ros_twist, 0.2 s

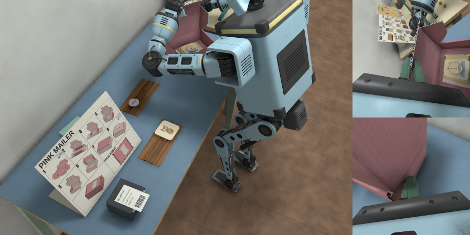R 551 -134 864, -17 90 -40, 98 18 0, 0. L 547 -30 1077, 39 -74 -54, -62 22 -75, 9. Base. Camera -465 1170 2041, 42 -48 -77, -75 -66 0

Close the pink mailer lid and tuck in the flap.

right_twist: {linear: {x: 0.000, y: 0.000, z: 0.000}, angular: {x: 0.00, y: 0.00, z: 0.00}}
right_gripper: {position: 0.000}
left_twist: {linear: {x: -0.018, y: 0.006, z: -0.017}, angular: {x: -0.16, y: -0.48, z: -0.01}}
left_gripper: {position: 0.009}
cmd_vel: {linear: {x: 0.000, y: 0.000}, angular: {z: 0.00}}
